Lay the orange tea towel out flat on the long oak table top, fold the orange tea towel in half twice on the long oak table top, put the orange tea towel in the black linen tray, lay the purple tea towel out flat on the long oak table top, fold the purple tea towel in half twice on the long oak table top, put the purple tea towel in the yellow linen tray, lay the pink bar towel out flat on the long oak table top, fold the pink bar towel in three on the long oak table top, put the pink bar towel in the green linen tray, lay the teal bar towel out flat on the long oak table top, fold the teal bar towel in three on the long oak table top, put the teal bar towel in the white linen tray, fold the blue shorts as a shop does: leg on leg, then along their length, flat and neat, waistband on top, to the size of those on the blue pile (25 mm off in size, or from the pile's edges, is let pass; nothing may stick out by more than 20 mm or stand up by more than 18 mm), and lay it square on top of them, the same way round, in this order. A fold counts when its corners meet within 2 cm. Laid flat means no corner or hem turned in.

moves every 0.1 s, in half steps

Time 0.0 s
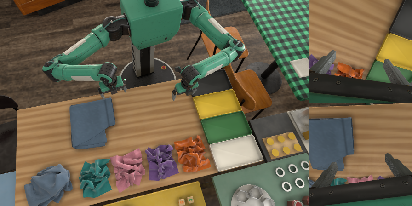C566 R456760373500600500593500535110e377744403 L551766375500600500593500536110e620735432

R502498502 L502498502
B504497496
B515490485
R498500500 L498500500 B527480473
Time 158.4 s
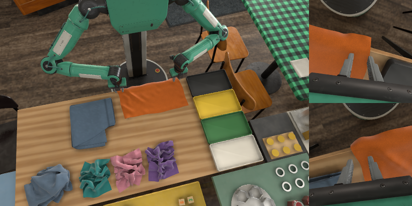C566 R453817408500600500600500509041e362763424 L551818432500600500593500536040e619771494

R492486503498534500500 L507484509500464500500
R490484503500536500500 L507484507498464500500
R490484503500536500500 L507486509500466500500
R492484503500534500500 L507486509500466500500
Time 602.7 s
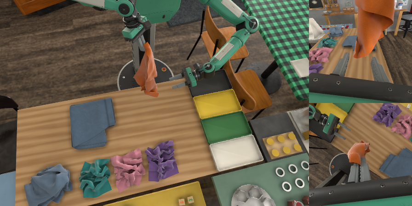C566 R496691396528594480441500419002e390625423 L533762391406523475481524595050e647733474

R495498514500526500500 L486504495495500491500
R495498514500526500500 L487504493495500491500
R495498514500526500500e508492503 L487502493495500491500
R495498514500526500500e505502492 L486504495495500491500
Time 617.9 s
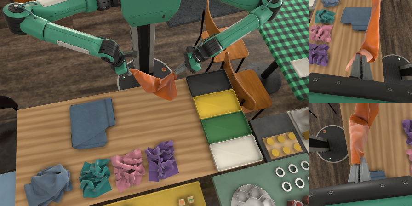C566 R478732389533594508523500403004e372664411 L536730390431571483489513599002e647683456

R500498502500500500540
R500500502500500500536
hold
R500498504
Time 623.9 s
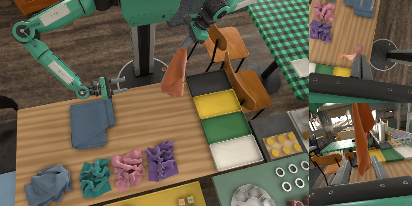C566 R473745381597504523523500403050e358700424 L539687396459591490477501597002e637649456

hold
hold
hold
hold
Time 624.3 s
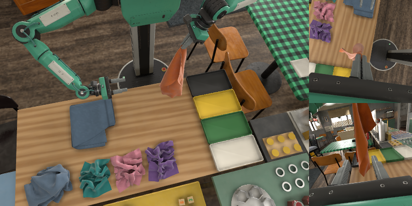C566 R473745381597504523523500403050e358700424 L539687396459591490477501597002e637649456

hold
hold
hold
hold
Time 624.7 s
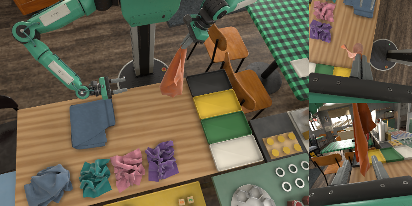C566 R473745381597504523523500403050e358700424 L539687396459591490477501597002e637649456

hold
hold
hold
hold
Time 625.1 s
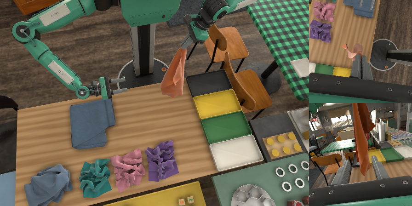C566 R473745381597504523523500403050e358700424 L539687396459591490477501597002e637649456

hold
hold
hold
hold
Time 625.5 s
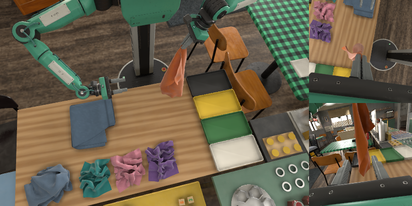C566 R473745381597504523523500403050e358700424 L539687396459591490477501597002e637649456

hold
hold
hold
hold
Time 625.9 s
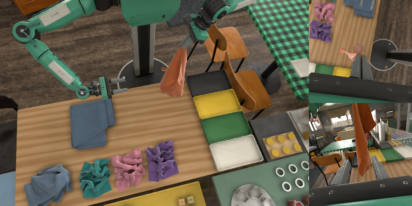C566 R473745381597504523523500403050e358700424 L539687396459591490477501597002e637649456

hold
hold
hold
hold
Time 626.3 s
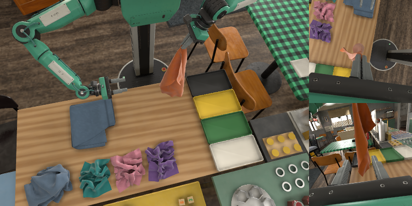C566 R473745381597504523523500403050e358700424 L539687396459591490477501597002e637649456

hold
hold
hold
hold
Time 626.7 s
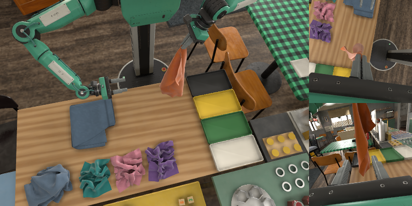C566 R473745381597504523523500403050e358700424 L539687396459591490477501597002e637649456

hold
hold
hold
hold
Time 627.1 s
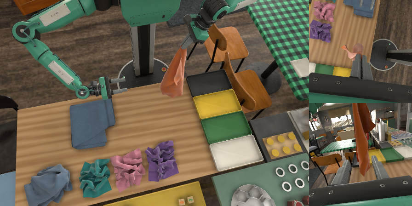C566 R473745381597504523523500403050e358700424 L539687396459591490477501597002e637649456

hold
hold
hold
hold
R506494505e505492490 L501498506500508500500
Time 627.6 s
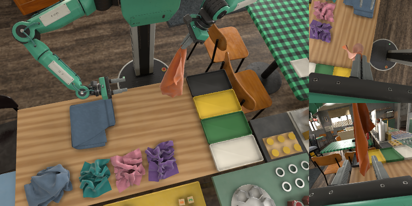C566 R473745381597504523523500403050e358700424 L539687396459591490477501597002e637649456

R511490507e507494489 L501498508500516500500
R515488508 L501498508500518500500
R515490508 L503498508500518500500
R513490507 L503500508500518500500
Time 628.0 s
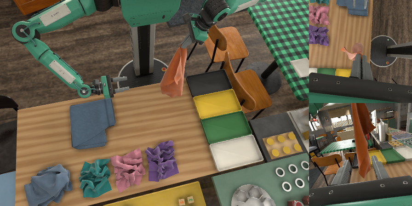C566 R475743382597504523523500403050e358698423 L539687397458591496491501600002e637651454

R513490507 L501498508500518500500e497504492
R513490507 L501498510500518500500e497502490
R514490505 L501498510500518500500e497506490
R513490507 L503500508500518500500
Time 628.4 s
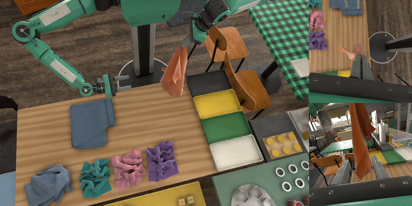C566 R478742383597504523523500403050e359698422 L539687398458591501504501600002e636652453

R513490507 L503500508500518500500
R513490507 L501496508500518500500
R513490507 L501498508500520500500
R513490507 L501500508500520500500
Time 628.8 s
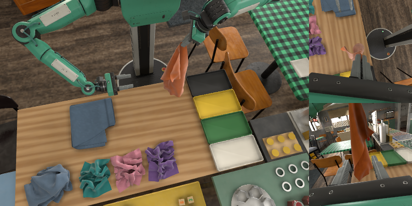C566 R481740384597504523523500403050e359698422 L539687399459591507518501598002e636654451

R514490505 L501500510500518500500
R514490505 L501498510500518500500
R515490508 L501498508500518500500
R515490508 L501498508500518500500
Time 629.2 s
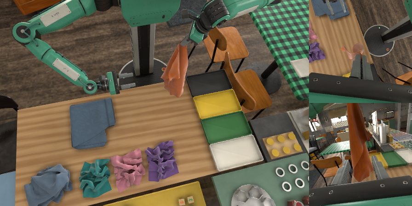C566 R484738385597504523523500403050e360698421 L539687401460591513531500595002e635656448

R513490507 L501498508500518500500
R513490507 L501498508500518500500
R515490508 L501498508500518500500e491500489
R515490508 L501500508500518500500
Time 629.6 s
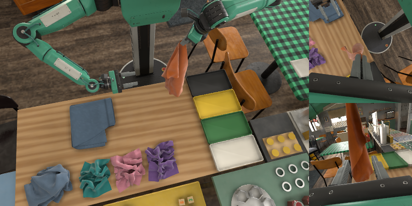C566 R487736386597504523523500403050e361698420 L539687402462591518544500590002e633656447

R513490507 L503498508500518500500
R513490507 L503498508500518500500
R513490507 L503498508500518500500
R513492507 L503500508500520500500
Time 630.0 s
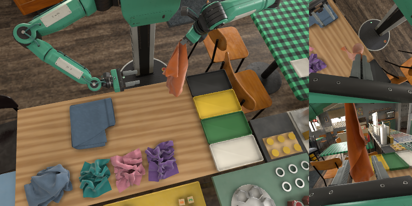C566 R489735387597504523523500403050e361697419 L540687403465591523556500583002e632657445

R513492507 L503500508500520500500
R515490508 L501498508500518500500
R514490505 L501498508500516500500
R508494505 L501498506500510500500
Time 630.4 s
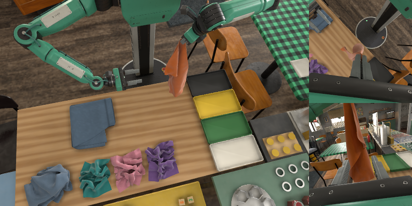C566 R492733387597504523523500403050e362697417 L540687404468591528566500575002e631658442

L502498504500504500500
L502498504
R502498502
hold
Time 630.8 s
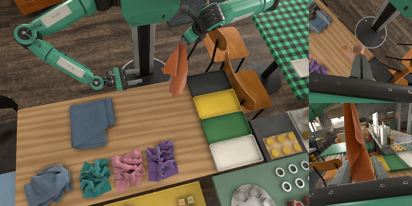C566 R492733388597504523523500403050e362697417 L540687404469591528566500575002e630659442

hold
hold
hold
hold
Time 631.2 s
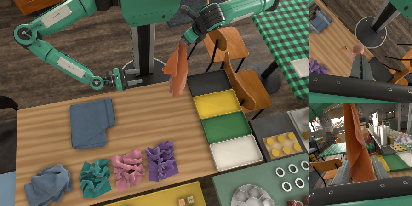C566 R492733387597504523523500403050e362698417 L540687404469591528566500575002e630659442

hold
hold
hold
hold
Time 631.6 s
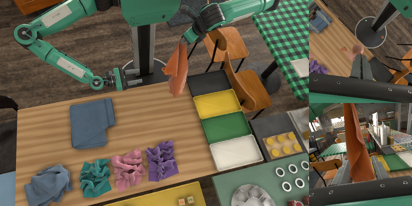C566 R492733387597504523523500403050e362698417 L540687404469591528566500575002e630659442

hold
hold
hold
hold
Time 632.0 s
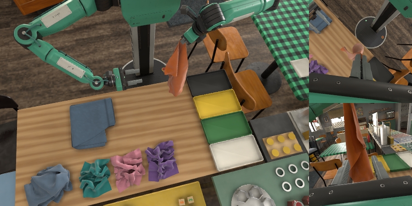C566 R492733387597504523523500403050e362698417 L540687404469591528566500575002e630659442

hold
hold
hold
hold
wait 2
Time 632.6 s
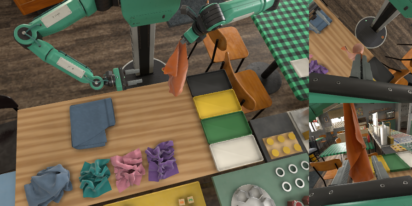C566 R492733387597504523523500403050e362698417 L540687404469591528566500575002e630659442

hold
hold
hold
hold
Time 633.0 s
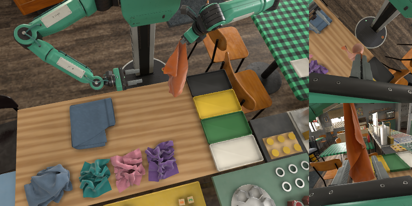C566 R492733387597504523523500403050e362698417 L540687404469591528566500575002e630659442

hold
hold
hold
hold
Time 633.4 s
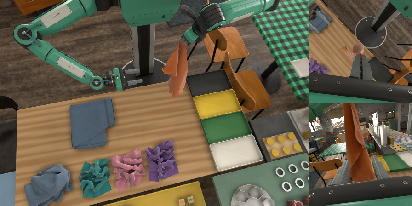C566 R492733387597504523523500403050e362698417 L540687404469591528566500575002e630659442

hold
hold
hold
hold
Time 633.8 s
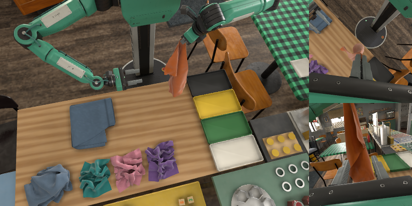C566 R492733387597504523523500403050e362698417 L540687404469591528566500575002e630659442

hold
hold
hold
hold
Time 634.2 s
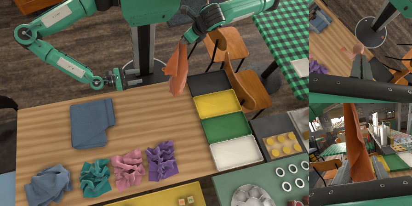C566 R492733387597504523523500403050e362698417 L540687404469591528566500575002e630659442

hold
hold
hold
hold
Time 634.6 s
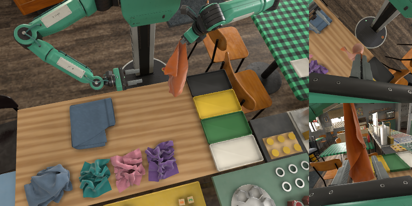C566 R492733387597504523523500403050e362698417 L540687404469591528566500575002e630659442

hold
hold
hold
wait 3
R510498503486500497493
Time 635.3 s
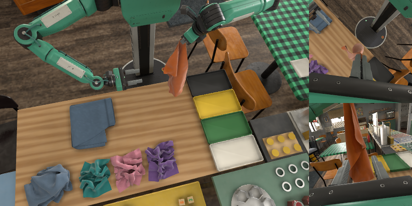C566 R492733387597504523523500403050e362698417 L540687404469591528566500575002e630659442

R518500504473500491500
R522500506467500491500
R522500504467500493493
R522500506467500493500e514508485
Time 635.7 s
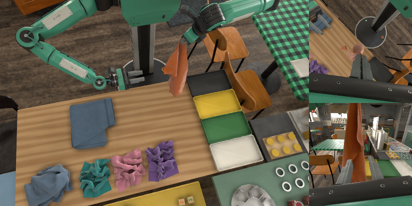C566 R496733388597503522522477405036e364701416 L540687404469591528566500575002e630659442

R520502506467500493500
R520502504469500493500
R522502506469500491500
R522500506467500491500
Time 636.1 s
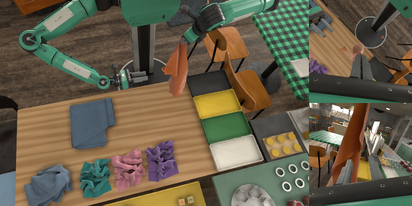C566 R500734388598503522521454414036e366704414 L540687404469591528566500575002e630659442

R522500506467500493500
R522502506467500493500
R523502506469500493500
R522502506469500491500e515532493
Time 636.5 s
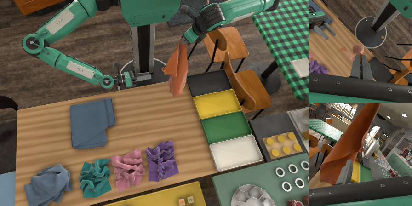C566 R505735389598503521517433428036e368708412 L540687404469591528566500575002e630659442

R522502504467500491500e512540497
R520502504467500493500e512542499
R520500504469500493500e514538499 Le498494500
R514500505480500496500
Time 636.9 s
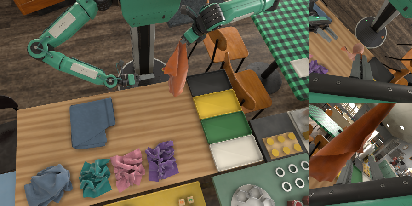C566 R509736389598502521513417446036e371716412 L540687404469591528566500575002e630658442

hold
hold
R500498502
hold
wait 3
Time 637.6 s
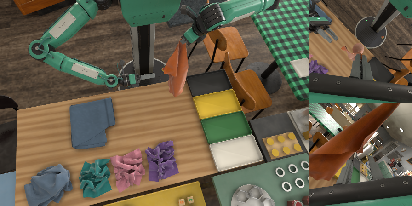C566 R509736390598502521513415449036e371717412 L540687404469591528566500575002e630658442

R514498505e511516495
R527498509e519528492
R533498511e523530490
R533498511e523528490
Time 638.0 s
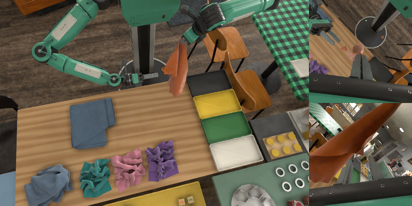C566 R514736391598502521513415449036e374721411 L540687404469591528566500575002e630658442

R533498511e525528488
R531498511e525528488
R531498509500502500500e525526490
R533498509e527526491
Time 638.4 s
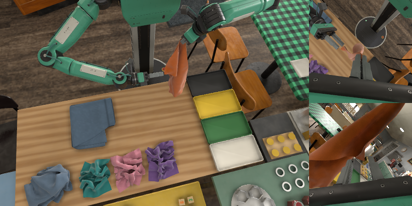C566 R521736392598502520512415448036e379726409 L540687404469591528566500575002e630658442

R533498509e527518487
R529498509e526510484
R518498506e515504489
R508498505e509502495
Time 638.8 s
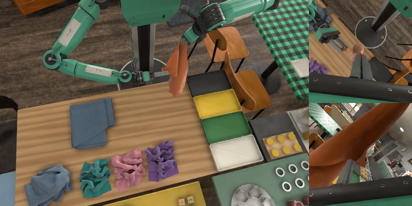C566 R527736393598502520512415448036e383729407 L540687404469591528566500575002e630658442

Re502500498
hold
hold
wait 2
R500498502500500500493
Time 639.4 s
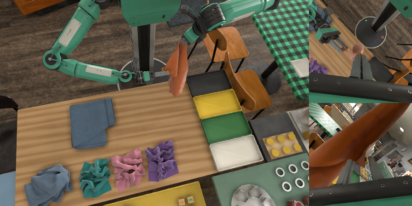C566 R527736393598502520512415448036e383729407 L540687404469591528566500575002e630658442

hold
R500498502500500500493
hold
R500498504500500500493
